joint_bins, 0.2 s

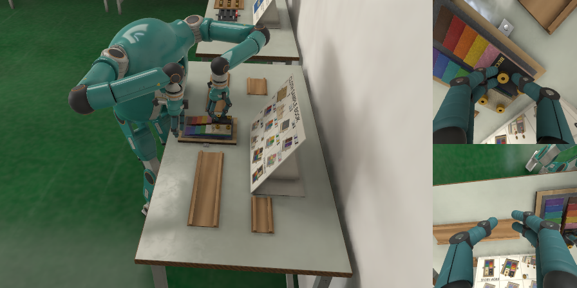R joints 93 79 -52 116 102 -100 -64, 433 -246 997, 0 1 -100, -57 82 0, 23, tips 0 -21 145, 12 19 146, -12 20 147. L joints 108 44 -77 112 -87 86 162, 406 25 910, 0 0 -100, 32 95 0, 22, tips 0 20 145, 12 -20 146, -12 -19 146. Torso joints 430. Base. Camera 1231 -955 1813, -50 58 -64, 75 66 1

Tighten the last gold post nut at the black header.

128 128 128 128 128 128 128 48 128 128 128 128 128 128 128 128 128 128 128 128 128 128 128 133 46 128 128 128 128 128 128 128 128 128 128 128 128 128
